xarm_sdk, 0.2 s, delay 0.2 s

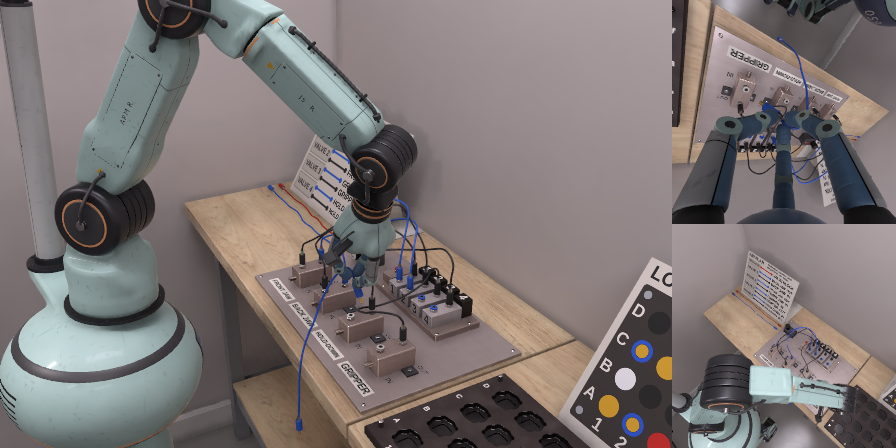R 295 -266 204, 8 37 -92, 18 91 38, 8, tips 0 -16 147, 9 4 147, -9 5 147. Camera -279 -1015 755, 53 73 -44, 81 -59 -2
arm.set_servo_cartesian([295.2, -266.3, 203.8, 157.6, 0.0, 168.5])
arm.set_gripper_position(47)
arm.move_thumb(0.0, -16.0, 146.9)
arm.move_index(8.5, 4.4, 147.3)
arm.move_middle(-9.2, 4.6, 147.4)

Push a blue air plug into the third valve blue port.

arm.set_servo_cartesian([305.4, -282.6, 174.3, 147.1, -0.1, 167.1])
arm.set_gripper_position(28)
arm.move_thumb(0.0, -14.6, 146.2)
arm.move_index(6.6, 3.9, 146.5)
arm.move_middle(-7.3, 4.0, 146.9)
